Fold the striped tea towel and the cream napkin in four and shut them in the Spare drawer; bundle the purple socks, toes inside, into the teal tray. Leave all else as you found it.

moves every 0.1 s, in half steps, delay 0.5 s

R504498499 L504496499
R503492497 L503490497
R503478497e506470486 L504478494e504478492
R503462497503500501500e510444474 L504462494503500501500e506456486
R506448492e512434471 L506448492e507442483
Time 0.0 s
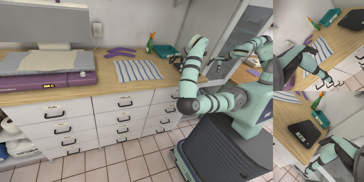C541 R662605459500600500463500593081t513490603i518589604m503590605e735551475 L571589417500600500537500407080t513510603i518411604m503410605e568591339

R506444492e510438474 L506444492e507436489
R504448499e509444476 L504448499e506438492
R501456504e507452481 L501456504e506444492
R501462504e505456484 L501460502e505448490
R503460501e503456484 L502460499e505450490
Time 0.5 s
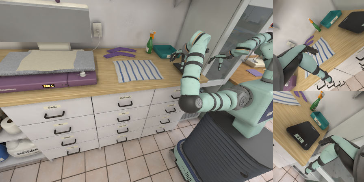C541 R662597458500600501463499593081t513490603i518589604m503590605e737541470 L572582416500600501537501407080t513510603i518411604m503410605e569583337

R504458499e503454484 L503456497e505448490
R503458497e503452484 L504456499e505444490
R502458499e501452485 L504456499e506442492
R503458501e501454485 L503456501e506442492
R501464502498500501500e502456487 L501464504500500500500e504446492
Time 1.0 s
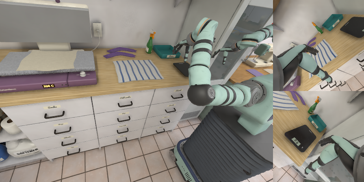C541 R662585458500600501463499593081t513490603i518589604m503590605e739527464 L572570416500600501537500407080t513510603i518411604m503410605e571567334

R501478502e499464490 L501476502e504460492
R503490501e498480494 L503488501500500500500e501480497
hold
L502496499500500500500
hold
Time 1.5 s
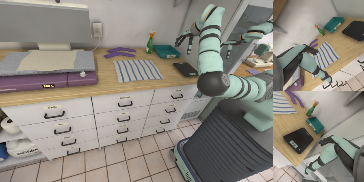C541 R662574458500600500463500593081t513490603i518589604m503590605e740513459 L572559417500600500537500407080t513510603i518411604m503410605e572552331

hold
hold
B500503500
B500509499
B501517499
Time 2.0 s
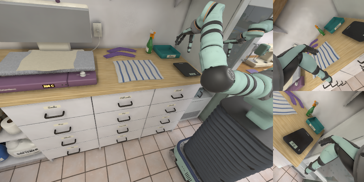C541 R662574459500600500463500593081t513490603i518589604m503590605e740511459 L571558417500600500537500407080t513510603i518411604m503410605e572549331

B501524499
B501531498
B502538498
B502544497
B502549497
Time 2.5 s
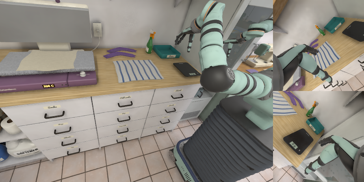C541 R659573458499600500464500593081t513490603i518589604m503590605e736511457 L569557416500600500536500407080t513510603i518411604m503410605e568549330

B502554497
B502559496
B503563496
B503565496
B503567496
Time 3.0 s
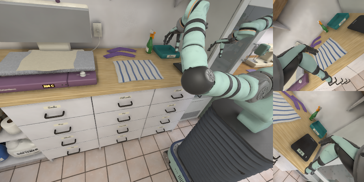C541 R639573451500600500464500593081t513490603i518589604m503590605e717511450 L548558410500600500536500407080t513510603i518411604m503410605e548549324

B503569496
B503570496
B503569496
B503568496
R504498501 B503567496
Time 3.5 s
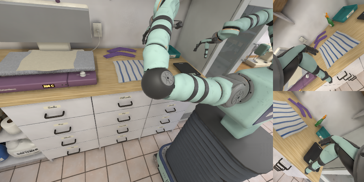C541 R607573441500600500466500594081t513490603i518589604m503590605e685511438 L515558401500600500534500406080t513510603i518411604m503410605e514549315

B502564496
B502561496
B503557496
B503552497
B502547498
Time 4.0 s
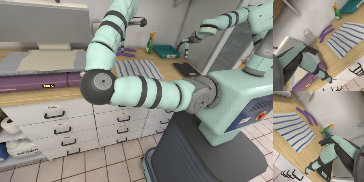C541 R572573430500600500467500594081t513490603i518589604m503590605e651511427 L480558392500600500533500405080t513510603i518411604m503410605e477549306

B501541498
B501535498
B501528498
B501521498
B501514499
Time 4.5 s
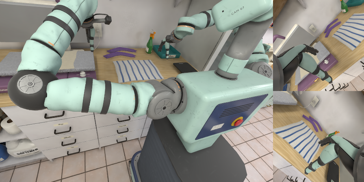C541 R544574422500600500468500595081t513490603i518589604m503590605e623511418 L451558385500600500531500405080t513510603i518411604m503410605e448549299

B500507500
hold
hold
hold
hold
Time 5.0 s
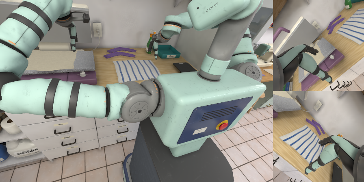C541 R531573418500600500469500595081t513490603i518589604m503590605e610511413 L438558382500600500531500405080t513510603i518411604m503410605e434549296

hold
hold
L502500499
L503506503502498499500
L502516508501494497500e495516504
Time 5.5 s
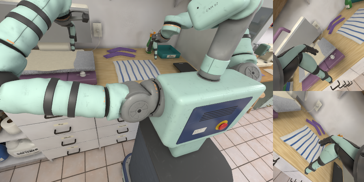C541 R531573418500600500469500595081t513490603i518589604m503590605e609511413 L439557382500600500531500405080t513510603i518411604m503410605e434549296

L502526512501494496500e492524513
L502534520502494493500e490530516
L509542529504494492500e490532522
L520546538504494492500e488538535
L534550546504498492500e487544544
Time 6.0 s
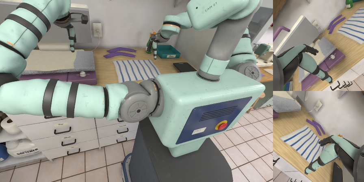C541 R531573418500600500469500595081t513490603i518589604m503590605e609511413 L438560383501600500533500406080t513510603i518411604m503410605e433551296

Re496502501 L547550554504502492500e488540554
L562548562504506494500e492534566
L578544565503510497500e494526571
L588538564504512499500e499518582
L596530557505514503500e504510583
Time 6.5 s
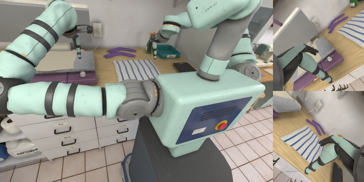C541 R531573418500600500469500595081t513490603i518589604m503590605e609511413 L441573392508600503537499407080t513510603i518411604m503410605e430560304

L600526550506516504500e507502580
L597518540506518506500e511490574
L589516530505518509500e513482567
L578512521505516509500e515480558
L566508515505514509500e513478546
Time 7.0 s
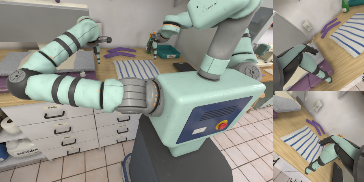C541 R531574418500600500469500595081t513490603i518589604m503590605e609511413 L462585410510599503529500404080t513510603i518411604m503410605e429565324

L551504509504512507500e514478537
L535502505502508506500e509488527
L519500500e505498515
L508498499e502498506
L504496499
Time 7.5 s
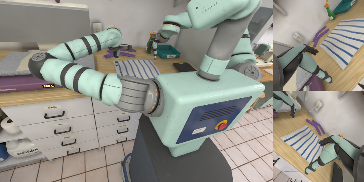C541 R531573418500600500469500595081t513490603i518589604m503590605e609511413 L483591418502600506514506401080t513510603i518411604m503410605e432560341

hold
hold
hold
hold
L503494497
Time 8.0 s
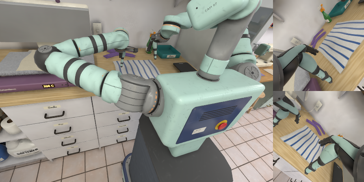C541 R531573418500600500469500595081t513490603i518589604m503590605e609511413 L488591419500600507510507401080t513510603i518411604m503410605e434557345

L505494496
hold
L504496499
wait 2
R503498495498500501500
R499502490491502505500e501504504
R495508478481506512500e504508507
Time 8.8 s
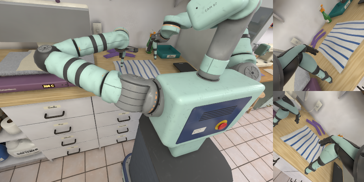C541 R531573418500600500469500595081t513490603i518589604m503590605e609511413 L488591419500600507510507401080t513510603i518411604m503410605e434557345

R491512465470508518500e507512510
R487514454459512524500e511518513
R482512443448518527500e514522518
R476504432435524532500e517526520
R471490423423532535500e521528520
R469474422411542537500e524536524
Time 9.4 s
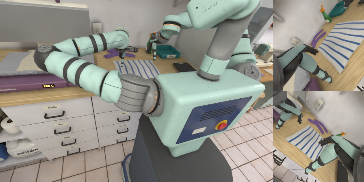C541 R529576413492599486472511595081t513490603i518589604m503590605e610512414 L488591419500600507510507401080t513510603i518411604m503410605e434557345

R466452427398548537500e529540524
R465430438387556534500e531542524
R466412460375564530500e533546523
R468398493365570524500e537550524
R476394529356572521500e541554523
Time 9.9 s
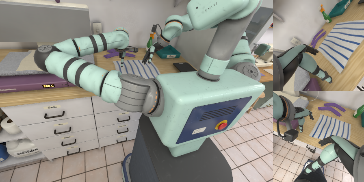C541 R520574393455565439486562577081t513490603i518589604m503590605e615518419 L488591419500600507510507401080t513510603i518411604m503410605e434557345

R485400566348574517500
R498420599342574513500
R515448625340572512500
R533482641342570513500
R548516642346570512500
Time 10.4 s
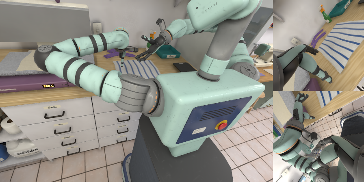C541 R509548387411476461484596477081t513490603i518589604m503590605e623528424 L488591419500600507510507401080t513510603i518411604m503410605e434557345

R562548633351572512500
R575574617359572512500
R586592592369572511500
R593602567383572508500e536538495
R594604543396570504500e530536495
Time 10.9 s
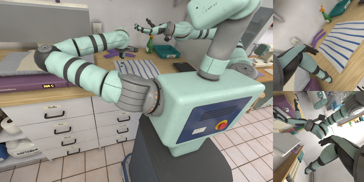C541 R514538425424492564436497423081t513490603i518589604m503590605e634541427 L488591419500600507510507401080t513510603i518411604m503410605e434557345

R591596523408566502500e529530493
R588586505422562498500e525522492
R580574493433556494500e523516493
R571562486445550492500e519514494
R560548483458540493500e511514494
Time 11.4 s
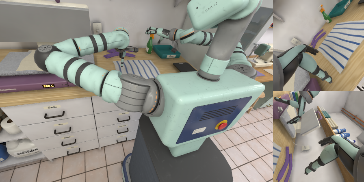C541 R538566448469573560417448519081t513490603i518589604m503590605e645552426 L488591419500600507510507401080t513510603i518411604m503410605e434557345

R550536484468532491500e513512496
R537526486477524493500e510508497
R524514488484516495500e502504499
R511504494
R503500497497502499500
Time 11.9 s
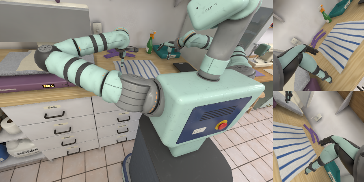C541 R559587446491598518441480578081t513490603i518589604m503590605e651557423 L488591419500600507510507401080t513510603i518411604m503410605e434557345

hold
hold
hold
hold
R501496497
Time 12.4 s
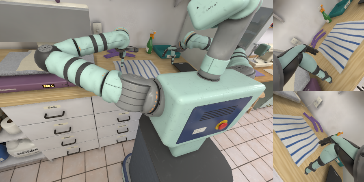C541 R565591444496600506451493587081t513490603i518589604m503590605e653558422 L488591419500600507510507401080t513510603i518411604m503410605e434557345

R501494496
hold
R501496497
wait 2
R502506499t500505501i500495501m500495500 L500506500t500495501i500505501m500505500
R501516502t500510501i500490501m500489500 L499516503t500490501i500510501m500511500
R499524504t500511501i500488501m500488500 L499524503t500489501i500512501m500512500
R497530505t500513500i500488500m500488500 L497530505t500487500i500512500m500512500
R497532505t500512500i500489500m500488500 L497532505t500488500i500511500m500512500
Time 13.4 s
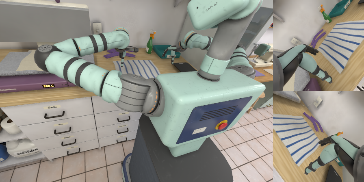C541 R565591444497600506451493587081t513490603i518589604m503590605e652557422 L488591419500600507510507401080t513510603i518411604m503410605e434557345

R499532504t500512500i500489500m500488500 L497532505t500489500i500511500m500512500
R499532504t500512500i500489500m500488500 L497532505503502501500t500488500i500511500m500512500
R499532504t500509499i500495499m500498499 L499532504t500491499i500505499m500502499
R499526504t500500499i500498500m500499500 L499526504t500500499i500502500m500501500
R499518504t500502500i500498500m500497500 L499518503t500498500i500502500m500503500
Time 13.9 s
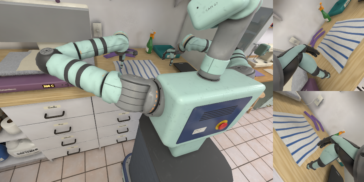C541 R564597445497600506450493587059t513503605i518574606m503576605e652562423 L488597421500600506510506401059t513497605i518426606m504425605e434562346

R500508500t501511499i500491499m500494500 L500510500t501491499i500508499m500505500
R501502497t500501501i500498500m500499500 Lt500499501i500502500m500501500
Rt500505500i500496500m500498500 Lt500494499i500505499m500502499
Rt499496500i500503500m500500501 Lt499503500i500497500m500500501
Ri500502500m500499500 Li500498500m500501500
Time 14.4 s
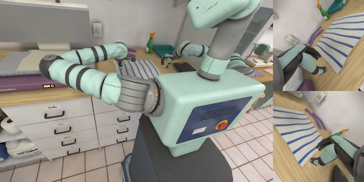C541 R564606447497600506451493587037t513515604i518564605m503566605e652568423 L487606423499600507509507401037t513485604i518436605m504434605e434567346

Rt500497500 Lt500503501
hold
L499496498
hold
hold
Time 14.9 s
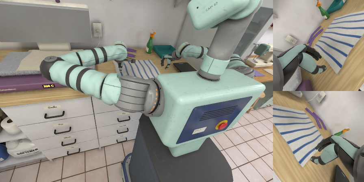C541 R564607447497600506451493587030t513519604i518560605m504562606e652568423 L487607423499600507509507401030t513481604i518440605m504438605e434568346

hold
R498516513509508503500 L500516515509492501500
R497534528517516507500 L501536529518484503500
R494542533520518508500 L501544535520480504500
R494542533522518510500 L499542536520480504500
R494542533522518510500 L501542535523482505500
R495542531522518510500 L502544531523482505500
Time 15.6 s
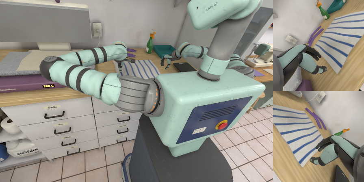C541 R564609448496600509453490588032t513517604i518561605m504561605e652570423 L487609424499599510512510401031t513483605i518439605m504439605e434569346

R499544515524512509500 L501546516525488507500
R502544499526504509500 L502544499525496507500
R500536494 L502538493516500505500
R500528494 L503528495
R502514499502500499500 L501516497
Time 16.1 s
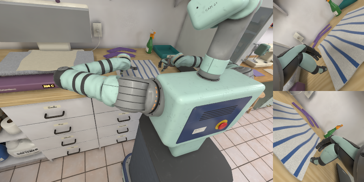C541 R562621459491596528470471591032t513517604i518561605m504561605e648584422 L486621435491596528528529408031t513483605i518439605m504439605e440584352

hold
hold
Lt500504500
R499502498501500502500t499498501 L499502498502500499500
R505500484505500503500 L503500484507500502500t500505500
